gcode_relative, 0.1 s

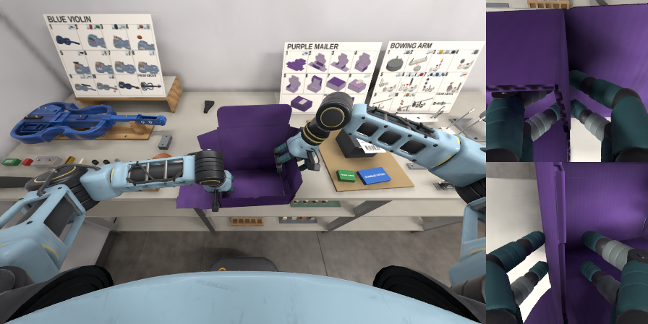R 418 -138 101, -2 29 -96, -5 96 29, 35, tips 18 -29 130, 19 22 129, -19 23 130, -19 -28 130. L 384 76 20, 28 0 -96, -1 100 0, 0, tips 18 7 127, 19 -6 127, -19 -5 128, -19 8 129. Base. Head 0 55. Camera 124 -1 541, 57 0 -82, 0 -100 0

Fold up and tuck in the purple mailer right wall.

T1 G91 G1 X-0.1 Y1.1 Z-6.2 A0.0 B0.0 C0.0 S48.4
T1 M100 (thumb) 0.0 -1.2 1.0
T1 M100 (index) 0.0 4.7 1.0
T1 M100 (middle) 0.0 4.7 1.0
T1 M100 (ring) 0.0 -2.4 1.0
